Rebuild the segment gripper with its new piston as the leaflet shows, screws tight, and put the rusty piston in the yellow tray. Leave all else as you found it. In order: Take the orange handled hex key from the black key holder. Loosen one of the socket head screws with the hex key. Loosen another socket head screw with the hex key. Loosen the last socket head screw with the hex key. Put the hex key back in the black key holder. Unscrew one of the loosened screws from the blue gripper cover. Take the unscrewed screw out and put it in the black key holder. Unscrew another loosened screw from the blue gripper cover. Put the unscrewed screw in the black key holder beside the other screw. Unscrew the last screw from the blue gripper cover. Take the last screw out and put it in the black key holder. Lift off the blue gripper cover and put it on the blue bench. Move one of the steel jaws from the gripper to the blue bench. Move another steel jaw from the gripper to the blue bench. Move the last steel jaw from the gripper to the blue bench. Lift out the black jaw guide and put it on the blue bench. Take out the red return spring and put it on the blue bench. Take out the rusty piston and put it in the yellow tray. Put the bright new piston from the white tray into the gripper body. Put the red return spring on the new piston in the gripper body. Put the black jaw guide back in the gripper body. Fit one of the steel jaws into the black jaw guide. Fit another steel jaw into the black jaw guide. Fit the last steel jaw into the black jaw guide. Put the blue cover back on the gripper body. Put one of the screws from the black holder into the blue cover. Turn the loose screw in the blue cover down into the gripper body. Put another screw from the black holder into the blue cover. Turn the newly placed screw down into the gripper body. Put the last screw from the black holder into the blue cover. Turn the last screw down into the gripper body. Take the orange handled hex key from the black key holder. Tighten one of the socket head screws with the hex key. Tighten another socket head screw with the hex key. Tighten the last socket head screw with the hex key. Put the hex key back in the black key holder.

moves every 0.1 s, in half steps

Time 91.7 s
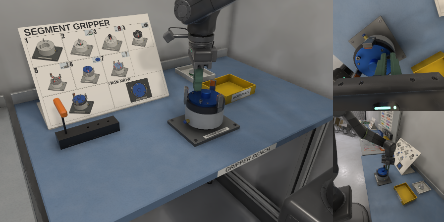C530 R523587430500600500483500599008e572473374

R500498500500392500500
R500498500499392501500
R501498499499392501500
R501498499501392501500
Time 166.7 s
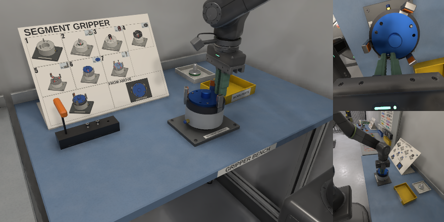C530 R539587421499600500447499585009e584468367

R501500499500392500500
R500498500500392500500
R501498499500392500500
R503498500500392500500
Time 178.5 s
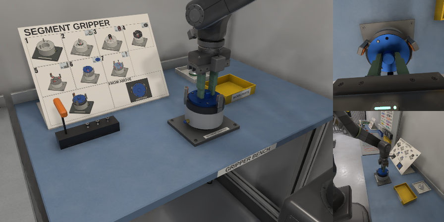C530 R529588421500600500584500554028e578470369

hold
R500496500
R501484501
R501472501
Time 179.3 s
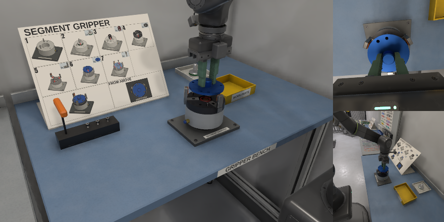C530 R529579421500600500584500554027e582468366

R501482499
hold
hold
hold
R511478503
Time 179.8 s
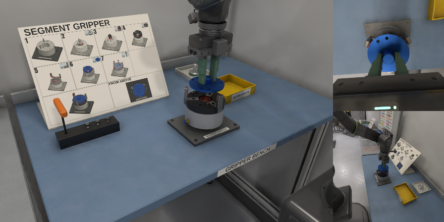C530 R529577421500600500584500554027e583468366

R526462508
R551462518
R573478531
R587500539
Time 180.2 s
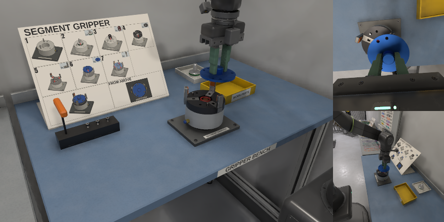C530 R538571425500600500584500554027e590466363

R593524541
R589542540
R584556536
R573572531
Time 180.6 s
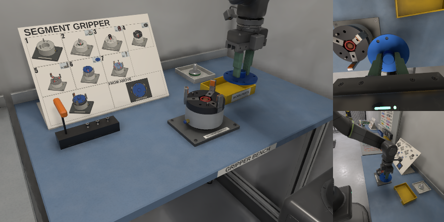C530 R557579434500600500584501554027e592467367

R562584525
R547594520
R536600515
R520592508
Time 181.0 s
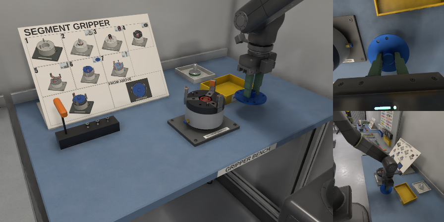C530 R568599438500600500584500554027e587471381

R507576504
R500552500
R501532496
R501512496
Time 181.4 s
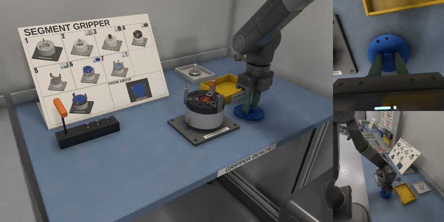C530 R569611439500600500584500554027e581475390

R501502499
hold
hold
R501500499501500501515
hold
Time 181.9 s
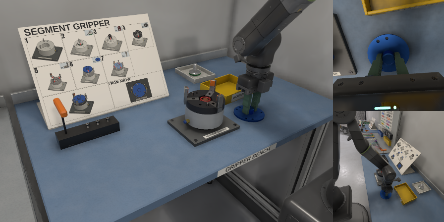C530 R569612439500600500584500554027e581476390

hold
hold
R500494497
R500474497
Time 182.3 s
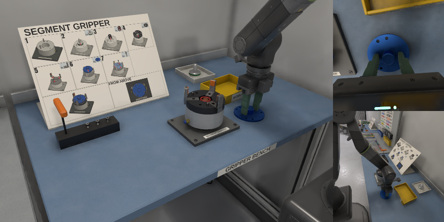C530 R569612439500600500584500554042e581475390

R497450494
R485432483
R471424470
R455424455
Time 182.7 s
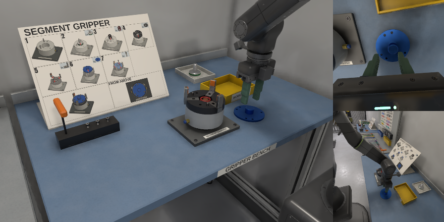C530 R565599436500600501584500554042e587470378

R443426446
R438428444
R435432441
R433436437
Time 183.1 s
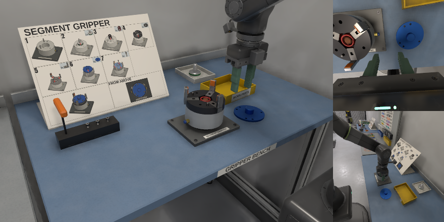C530 R553583424500600501584499554042e592466364

R433444434
R436458439
R443476446
R462502467
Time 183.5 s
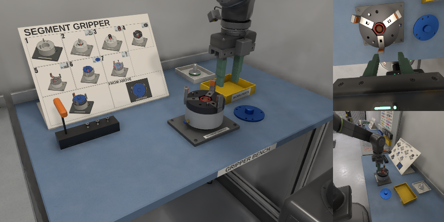C530 R539574411500600501584499554042e595465357

R481524485
R496522496
hold
R501500499
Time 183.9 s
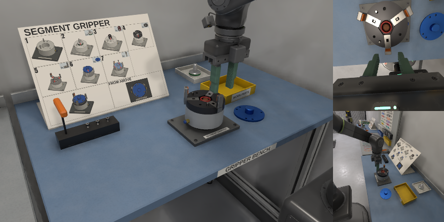C530 R537577409500600501584500554042e593465358

hold
R500502500
R500516500
R500532500
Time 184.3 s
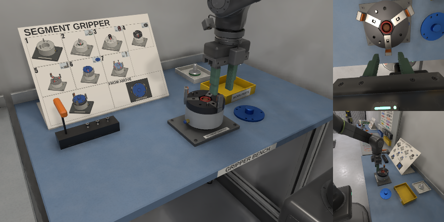C530 R537580409500600501584500554042e592465358

R500540500
R501538501
R501532501
R503524500
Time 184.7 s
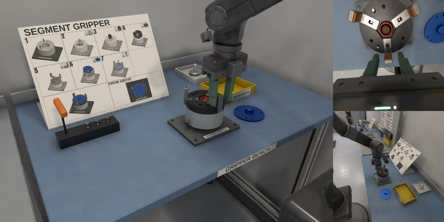C530 R537587409500600500584500554042e587467361

R503512500
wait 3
R500498500500500500460
R500498500500500500460
R501500499500500500460
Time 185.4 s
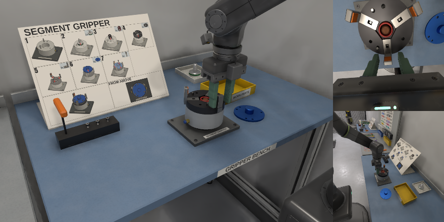C530 R537588409500600500584500554042e586467362

hold
R500500500500500500463
hold
hold
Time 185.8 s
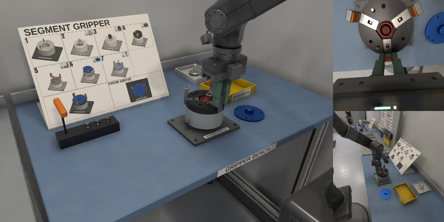C530 R537588409500600501584500554017e586467362

hold
R500492500
R500480500
R499470499
R501466499
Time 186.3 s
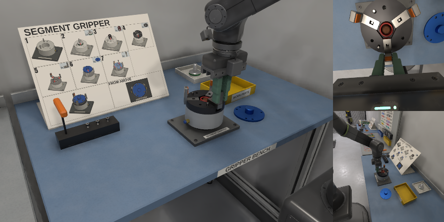C530 R536585409500600501584500554017e588466360

R501468499
R501468499
R500474500
R501486501
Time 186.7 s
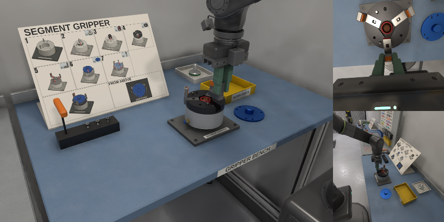C530 R536579409500600501584500554017e592466358

hold
hold
hold
R508502480
R517506459
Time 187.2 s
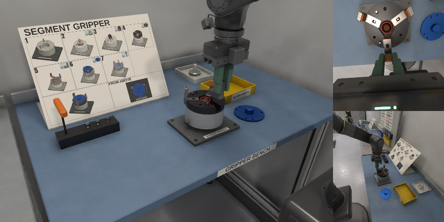C530 R537579408500600500584500554017e593465358

R527510440
R531520433
R527544440
R519566454
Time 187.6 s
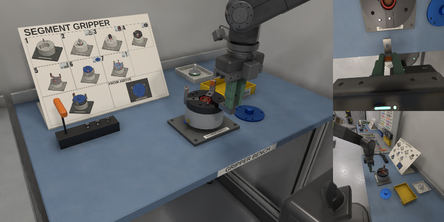C530 R542582396500600501584500554017e598464353

R512586470
R508592483
R506580494
R504562498
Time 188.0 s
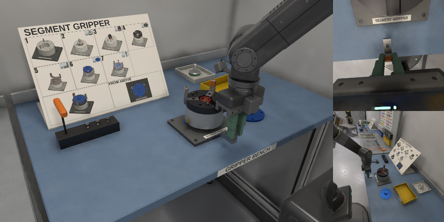C530 R544602390500600500584500554017e584467358

R503542500
R503526500
R503512500
hold
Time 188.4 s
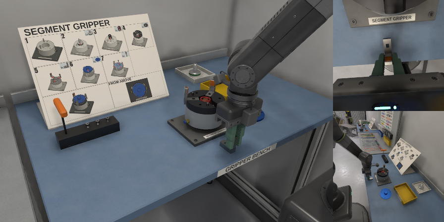C530 R544609390500600501584500554017e577469361

hold
R503504500499500499525
hold
hold
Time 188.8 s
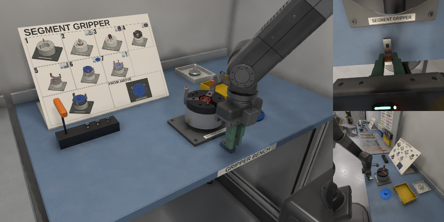C530 R545609390500600500584500554029e577469361

hold
hold
hold
R500486500
R500464500
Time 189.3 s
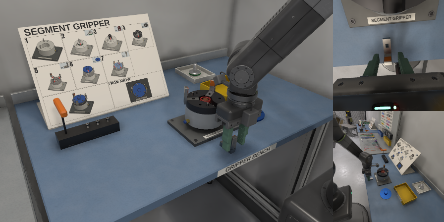C530 R545608390500600500584500554042e578469360

R500442506501508501500
R502428513501520501500
R498424526500532500500
R490424546499544499500
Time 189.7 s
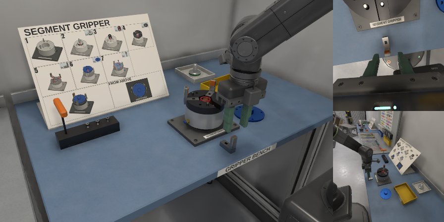C530 R544594393500600501591500542042e592465356

R486428564499552499500
R485434577500554500500
R485440582500552500500
R485446585501552499500
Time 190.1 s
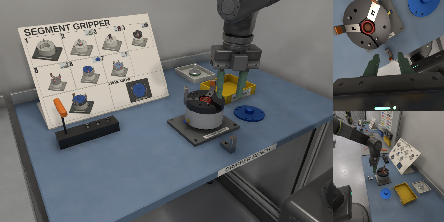C530 R541580409500600500600500504042e594465357

R484456590501552499500
R483464591500552500500
R482480583500546500500
R485500565501538499500
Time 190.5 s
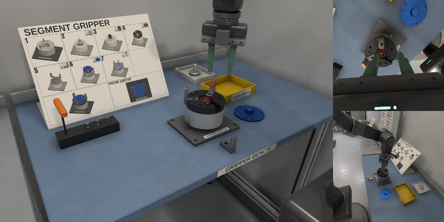C530 R537572427500600499594500467042e588467365

R490516543503528500500
R495528520501516501500
R499526504501508501500
hold
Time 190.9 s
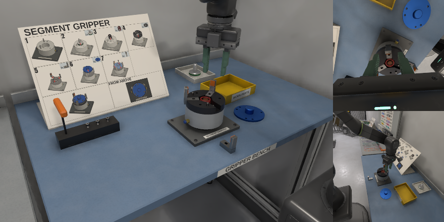C530 R535577433500600500589500454042e583469371

hold
hold
R503516500
R501532501
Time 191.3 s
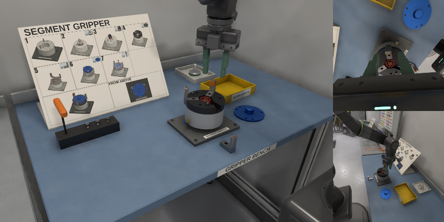C530 R536578433500600500588500453042e582469371

R501540501
R500538500
R501534499
R501524499
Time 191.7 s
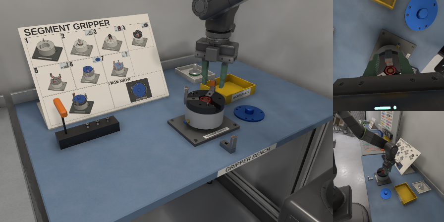C530 R535587434500600500588500453042e578471375

R501512499
hold
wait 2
R503498500500500500460
R503498500500500500460
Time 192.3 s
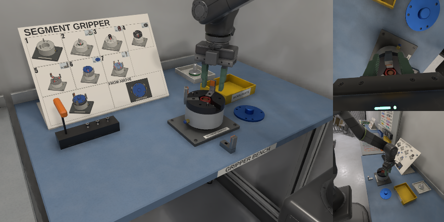C530 R536588434500600500589500453042e578472375

R501498499500500500460
hold
R501500499500500500468
hold
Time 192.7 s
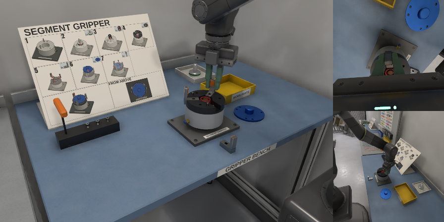C530 R536588434500600500589500453016e578471375

R501494499
R500482500
R501470501
R503466500
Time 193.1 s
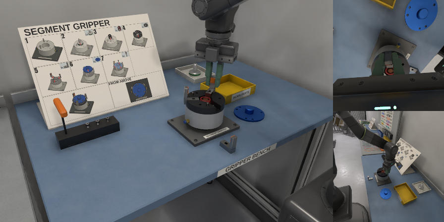C530 R536585434500600500589500453016e579471374

R503464500
R503464500
R501474499
R501486499
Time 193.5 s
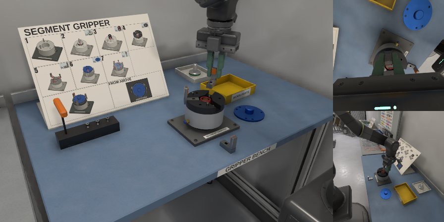C530 R536579434500600500588500453016e582469372

hold
hold
hold
R514504488500488500500
R530506474500474500500
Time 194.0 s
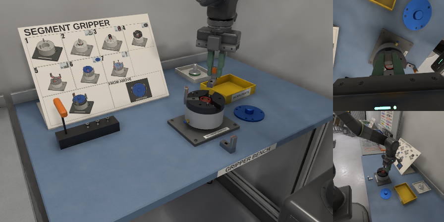C530 R537579433500600500590500456016e583469371

R554496458500458500500
R572488447500448500500
R582496443500442500500
R578516444500442500500
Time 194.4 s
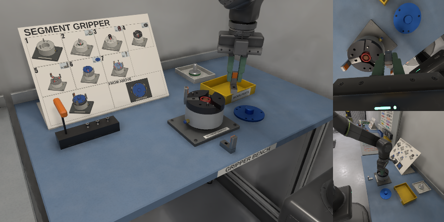C530 R550578423500600501600500491017e594466361

R564548453499442499500
R549574463499442499500
R530592477500440500500
R518594487500444500500
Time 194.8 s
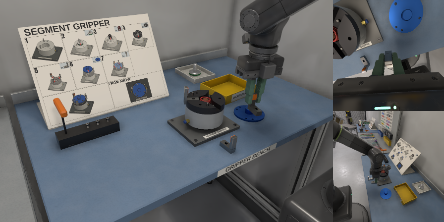C530 R561593415500600500594500535017e594466362

R510582493500460500500
R503564497500476500500
R501544499
R501528499
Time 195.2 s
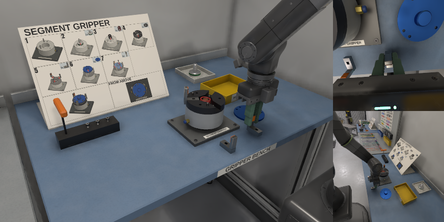C530 R562608414500600500584500554016e583469372

R503512497
R501504499500500500500
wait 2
R501504499500500500525
hold
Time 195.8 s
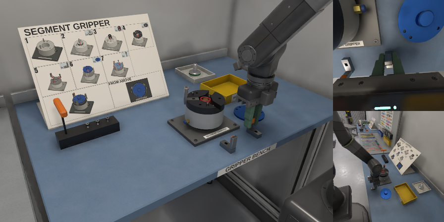C530 R562609414500600500584500554017e582470373

hold
hold
R501502499
hold
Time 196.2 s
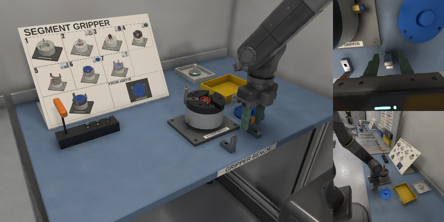C530 R562609414500600500584500554042e582470373

R501486499
R501460501
R496434502500492500500
R487418502500478500500
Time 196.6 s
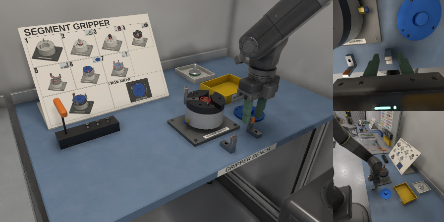C530 R562602414500600500583500556042e588467368

R469414504500464500500
R448418506500454500500
R429428508500450500500
R417438509500450500500
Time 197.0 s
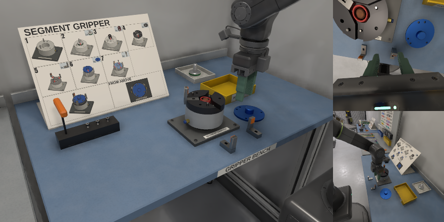C530 R552584415500600501562500579042e595465360

R413448511499450499500
R410456511499450499500
R406464512500450500500
R401472514500450503500
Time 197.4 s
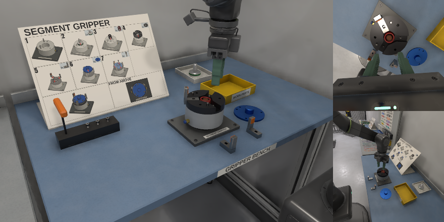C530 R532574418501600500529500596042e587467362

R407484514499454501500
R423500512500460500500
R448516508501470501500
R475528504500482503500
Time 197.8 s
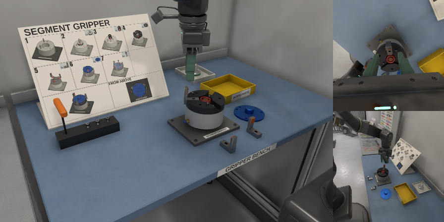C530 R515574420500600500499500600042e576470367

R493526502
R501512501500498500500
hold
hold
